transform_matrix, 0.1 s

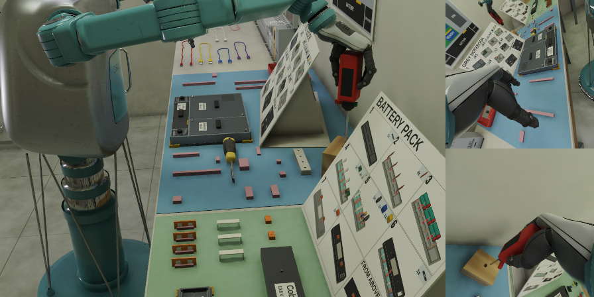R 723 -316 238, 8 -4 -100, 82 -56 9, 35, tips 14 13 124, 19 63 125, 3 64 125. L 323 369 169, 0 0 -100, -63 78 0, 61, tips 15 6 124, 15 -96 127, 6 -43 74. Base. Camera 402 -1372 624, 2 89 -45, 100 -4 -5
right matrix: 0.564 0.822 0.083 0.723 0.826 -0.563 -0.036 -0.316 0.017 0.089 -0.996 0.238; gripper: 0.035; thumb: 0.014 0.013 0.124; index: 0.019 0.063 0.125; middle: 0.003 0.064 0.125
left matrix: -0.780 -0.626 -0.002 0.323 -0.626 0.780 -0.001 0.369 0.002 0.001 -1.000 0.169; gripper: 0.061; thumb: 0.015 0.006 0.124; index: 0.015 -0.096 0.127; middle: 0.006 -0.043 0.074
base: 0.000 0.000 0.000

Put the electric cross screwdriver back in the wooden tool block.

right matrix: 0.563 0.822 0.091 0.724 0.826 -0.563 -0.025 -0.310 0.031 0.090 -0.995 0.238; gripper: 0.020; thumb: 0.016 0.057 0.110; index: 0.020 0.035 0.112; middle: 0.004 0.048 0.118
left matrix: -0.780 -0.626 -0.002 0.323 -0.626 0.780 0.000 0.370 0.002 0.001 -1.000 0.169; index: 0.015 -0.099 0.126
